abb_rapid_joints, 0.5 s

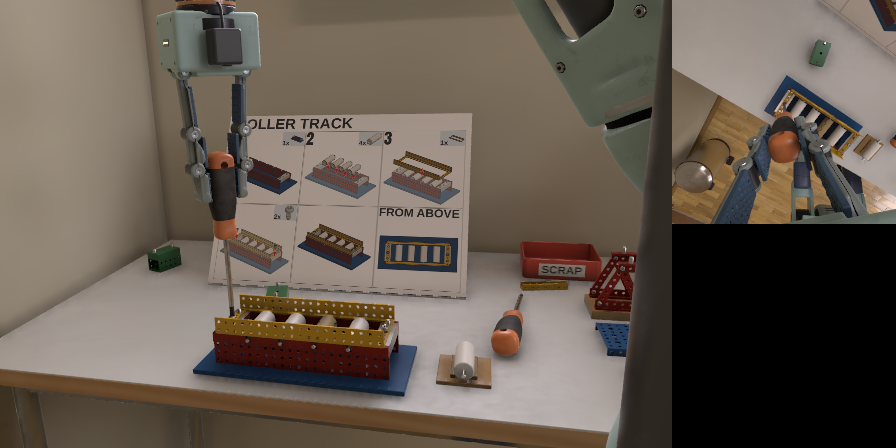R joints -54 26 -33 80 15 78 -1, 477 268 223, 0 0 -100, 37 -93 0, 31. Torso joints 256. Base. Camera -208 274 347, 95 -19 -26, -21 -98 -3
MoveAbsJ [-54.0,26.1,-33.4,79.7,14.5,78.3,-1.2], vmax, fine, tool0;
g_MoveTo 30.9;
Set_torso [255.6];
Set_base [0.0,0.0,0.0];

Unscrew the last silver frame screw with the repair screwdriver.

MoveAbsJ [-44.1,24.2,-18.8,80.3,7.9,77.1,-62.7], vmax, fine, tool0;
g_MoveTo 21.6;
Set_base [0.1,-0.1,0.0];
